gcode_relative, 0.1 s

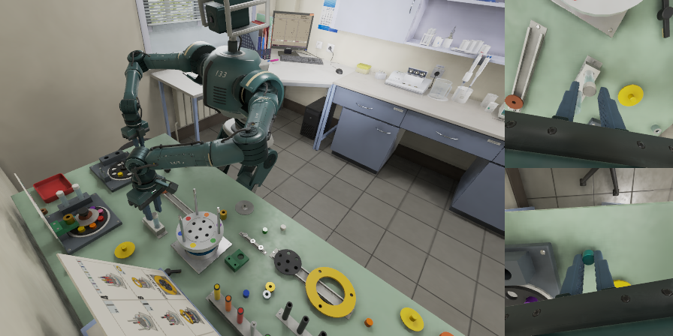R 402 -215 24, 0 1 -100, -94 -34 0, 16. L 516 269 97, 1 1 -100, 91 42 1, 29. Base. Camera 630 855 739, -51 -58 -63, -78 62 7

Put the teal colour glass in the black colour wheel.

T1 G91 G1 X5.4 Y3.5 Z12.9 A0.0 B0.0 C0.0 S10.4
T2 G91 G1 X1.5 Y2.8 Z16.7 A0.0 B0.0 C0.0 S33.4
